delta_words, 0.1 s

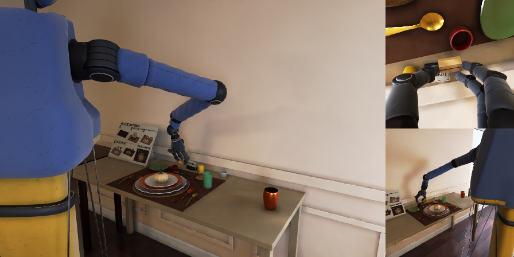R -72 606 1796, 22 90 38, -67 -15 73, 39, tips 0 -32 176, 15 34 178, -15 26 177. Base. Camera 676, 0 21 98, 100 0 0

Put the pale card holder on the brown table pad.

R right 21 down 3 near 44 ccw 3 tipleft 1 close 15t500506499i500490498m500501500
